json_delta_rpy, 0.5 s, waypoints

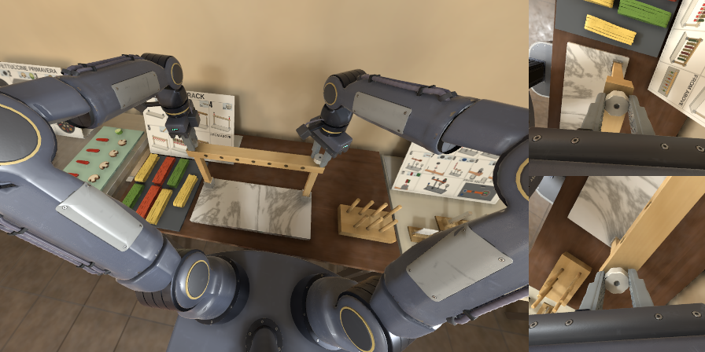R 431 -94 277, 0 0 -100, 76 65 0, 30. L 431 305 281, 0 1 -100, 99 16 0, 30. Base. Camera 43 12 731, 55 9 -83, 16 -99 0

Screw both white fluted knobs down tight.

{"right": {"position": {"x": 0.0, "y": -0.5, "z": 0.3}, "rotation": {"roll": -0.4, "pitch": -0.3, "yaw": -60.2}, "grip": 0.16}, "left": {"position": {"x": 0.0, "y": 0.4, "z": -0.8}, "rotation": {"roll": 0.1, "pitch": 0.7, "yaw": -60.0}, "grip": 0.16}, "base": {"forward": 0.0, "left": 0.1, "turn_left": 0.0}}
